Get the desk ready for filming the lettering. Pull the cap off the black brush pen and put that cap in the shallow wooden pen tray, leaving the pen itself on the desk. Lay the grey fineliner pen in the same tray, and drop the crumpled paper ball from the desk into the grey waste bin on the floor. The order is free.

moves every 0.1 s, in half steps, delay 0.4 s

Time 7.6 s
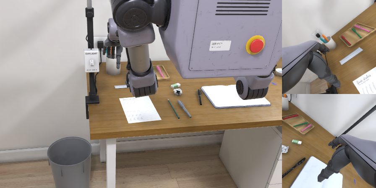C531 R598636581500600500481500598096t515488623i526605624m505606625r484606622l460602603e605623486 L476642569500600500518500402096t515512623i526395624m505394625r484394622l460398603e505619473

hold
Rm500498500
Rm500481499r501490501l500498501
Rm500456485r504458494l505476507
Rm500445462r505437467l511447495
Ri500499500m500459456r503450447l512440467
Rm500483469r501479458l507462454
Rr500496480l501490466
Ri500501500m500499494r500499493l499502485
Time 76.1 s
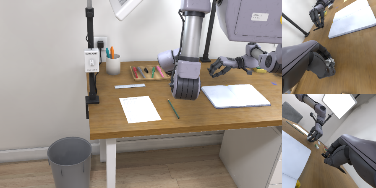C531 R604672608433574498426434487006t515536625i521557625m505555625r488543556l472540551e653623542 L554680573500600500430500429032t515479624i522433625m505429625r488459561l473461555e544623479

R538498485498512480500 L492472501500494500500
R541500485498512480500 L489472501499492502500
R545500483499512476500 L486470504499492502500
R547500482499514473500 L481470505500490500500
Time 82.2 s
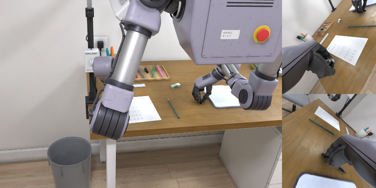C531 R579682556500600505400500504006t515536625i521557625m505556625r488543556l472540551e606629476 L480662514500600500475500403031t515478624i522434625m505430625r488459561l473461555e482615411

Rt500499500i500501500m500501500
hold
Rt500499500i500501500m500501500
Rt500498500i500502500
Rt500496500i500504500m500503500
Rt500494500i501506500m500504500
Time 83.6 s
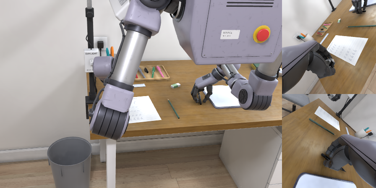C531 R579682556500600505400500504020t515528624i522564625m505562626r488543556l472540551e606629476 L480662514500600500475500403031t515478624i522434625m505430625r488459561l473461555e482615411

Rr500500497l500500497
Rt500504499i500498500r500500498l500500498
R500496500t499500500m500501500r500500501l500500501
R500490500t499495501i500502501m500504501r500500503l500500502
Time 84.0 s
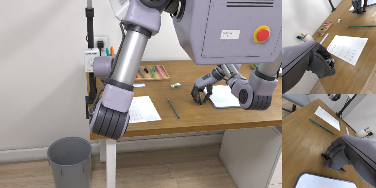C531 R579682556500600505400500504016t515532624i522564625m505561625r489540565l473538559e606629476 L480662514499600500475500403031t515478624i522434625m505430625r488459561l473461555e482615411

R501480498t499488502i501507501m500510502r500500504l500500503
R501472498t500493502i500503501m500504502
R503466500t500494501i500504500m500505501
R504462498t500494500i501505500m500506500
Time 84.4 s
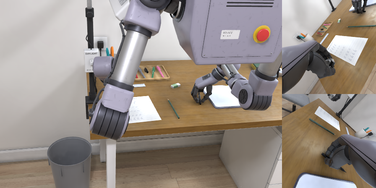C531 R579681556500600505400500504009t515536623i522562625m505559624r489540563l473538557e606629476 L480662514500600500475500403031t515478624i522434625m505430625r488459561l473461555e482615411

R508458494499504502500t500491500i501509500m500509500
R512454492497508500500t500489500i501511500m500510500
R516456490497510500500t500489500i501511500m500511500
R519454487497514500500t500488500i501511500m500511500
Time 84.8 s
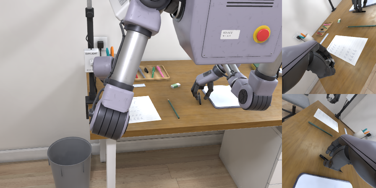C531 R579675555500600505400500504025t515527625i522567625m505567626r489540566l473538559e605629476 L480662514500600500475500403031t515478624i522434625m505430625r488459561l473461555e482615411

R523458482497516500500t500488500i501511500m500511500
R525462482496518502500
R528470482496518502500
R527474481497518500500
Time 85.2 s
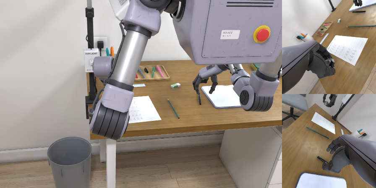C531 R582666554500600504401500510051t515514625i523580626m505580626r489540566l473538559e608630473 L480662515500600500475500403031t515478624i522434625m505430625r488459561l473461555e482615411

R525478482497516500500
R520484485497514500500
R516490490497510500500
R511494493499506502500
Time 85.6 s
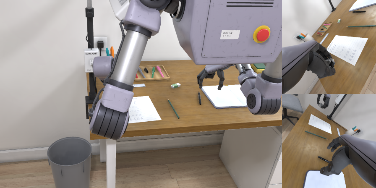C531 R588658550500600502403500523070t515504625i524589626m505589626r489540566l473538559e614630468 L480662515500600500475500403031t515478624i522434625m505430625r488459561l473461555e482615411

R505498497500504500500
R501500498500502500500
R497500500
hold
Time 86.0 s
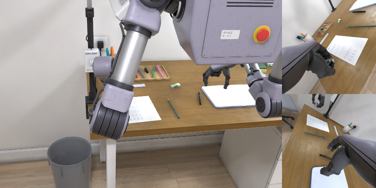C531 R592655547500600500405500532070t515504625i524589626m505589626r489540566l473538559e620629465 L480662514500600500475500403031t515478624i522434625m505430625r488459561l473461555e482615411

hold
hold
B500502500
B499510499
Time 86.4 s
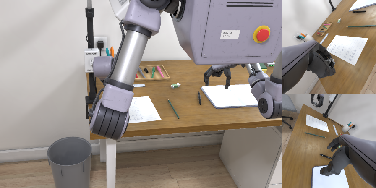C531 R592655546500600500406500533070t515504625i524589626m505589626r489540566l473538559e620629465 L480662514500600500475500403031t515478624i522434625m505430625r488459561l473461555e482615411

B498522498
B497535497
B497546496
B496554495
B495560495
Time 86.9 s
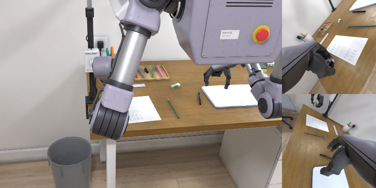C531 R590655546500600500406500533070t515504625i524589626m505589626r489540566l473538559e616629464 L478662514500600500475500403031t515478624i522434625m505430625r488459561l473461555e479615411

B495565495
B495567495
B494569494
B495564494
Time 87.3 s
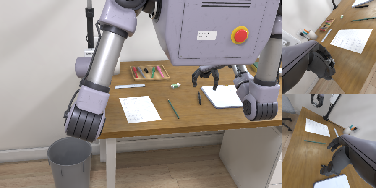C531 R572655541500600500406500534070t515504625i524589626m505589626r489540566l473538559e595629457 L459662510499600500473500404031t515478624i522434625m505430625r488459561l473461555e457615406

B495561495
B496554496
B496545496
B497535497
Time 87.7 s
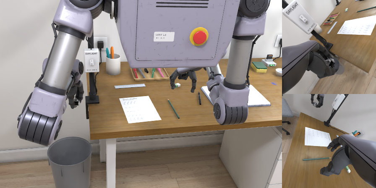C531 R545655533499600500407499536070t515504625i524589626m505589626r489540566l473538559e568629450 L432662504499600500472500404031t515478624i522434625m505430625r488459561l473461555e429615401

B498524498
B499512499
B501506495
B503510484
